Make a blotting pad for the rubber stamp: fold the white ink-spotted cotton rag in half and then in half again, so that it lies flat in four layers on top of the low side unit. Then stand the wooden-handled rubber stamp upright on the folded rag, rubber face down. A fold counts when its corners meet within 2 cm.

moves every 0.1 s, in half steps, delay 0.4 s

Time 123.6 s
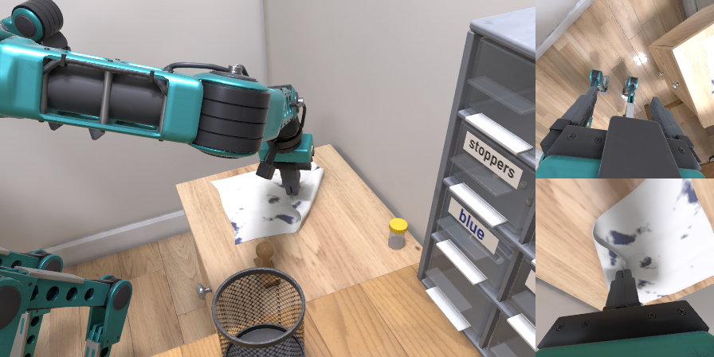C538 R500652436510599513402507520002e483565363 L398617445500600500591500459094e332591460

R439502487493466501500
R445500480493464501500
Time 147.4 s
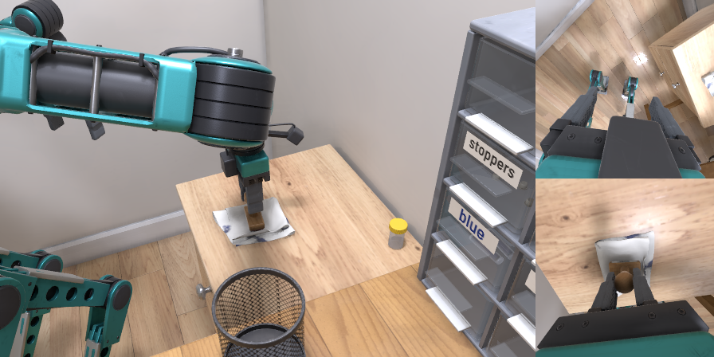C538 R482647420500600500535500406030e485557355 L398617445500600500591500459094e332591460

hold
hold
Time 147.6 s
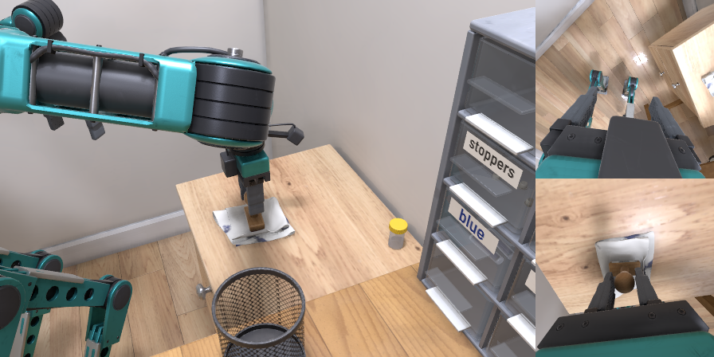C538 R482647420500600501535500406041e485557355 L398617445500600500591500459094e332591460

hold
R500476500
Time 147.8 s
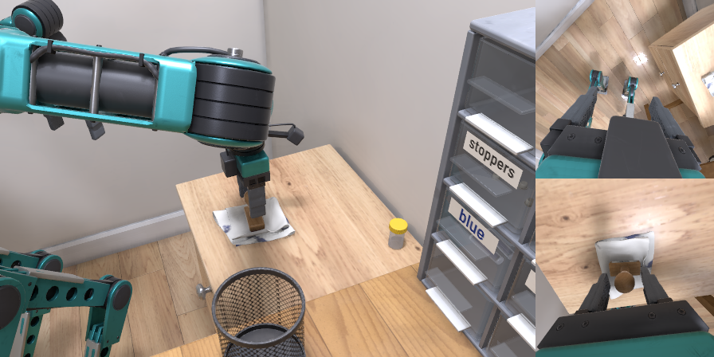C538 R482647420500600500535500406056e485557355 L398617445500600500591500459094e332591460

R500452500500500500505
R500438500
R496434498500500500503
R489434490
